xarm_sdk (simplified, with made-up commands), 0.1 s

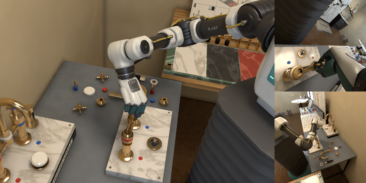R 333 -286 177, 10 1 -99, -13 99 0, 4, tips 17 33 124, 16 59 125, 6 45 62, -10 43 56, -22 42 50. Base. Camera 701 304 938, -39 -62 -69, -88 46 8
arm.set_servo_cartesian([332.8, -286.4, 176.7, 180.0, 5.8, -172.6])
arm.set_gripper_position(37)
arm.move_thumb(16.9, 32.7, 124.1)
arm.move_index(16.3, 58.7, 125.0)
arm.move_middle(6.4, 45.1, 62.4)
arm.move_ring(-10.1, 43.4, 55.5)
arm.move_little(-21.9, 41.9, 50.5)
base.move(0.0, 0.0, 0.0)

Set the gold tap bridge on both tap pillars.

arm.set_servo_cartesian([332.9, -285.7, 178.3, 180.3, 6.3, -171.4])
arm.set_gripper_position(0)
arm.move_thumb(18.1, 51.7, 117.6)
arm.move_index(19.5, 39.8, 117.5)
arm.move_middle(6.4, 45.0, 62.1)
arm.move_ring(-10.3, 43.7, 55.4)
arm.move_little(-21.5, 41.9, 50.4)
